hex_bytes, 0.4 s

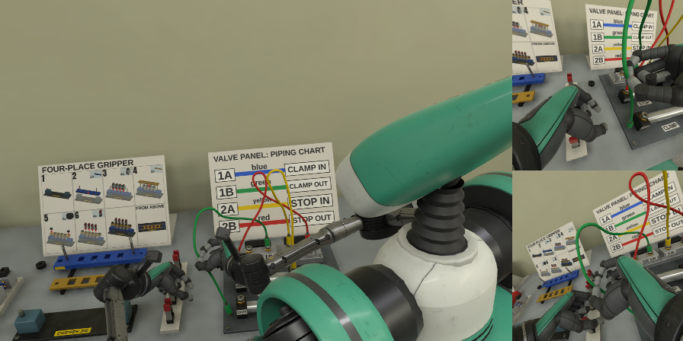R -180 632 776, -85 47 24, 27 0 96, 0, tips 19 36 107, 22 51 108, 7 45 62, -10 43 56, -22 42 51. L -216 718 764, 64 77 6, 10 0 -99, 13, tips 15 -27 125, 15 -67 126, 6 -43 74, -10 -40 66, -22 -39 60. Base. Camera 1673, -3 45 89, 100 6 0

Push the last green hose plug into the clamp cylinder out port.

8EB80D7489568AB76FFF18008008008008008008008008008008008008008008008D983182181C81A7F6DF1800800800800800800800800800800800800800800800800800800
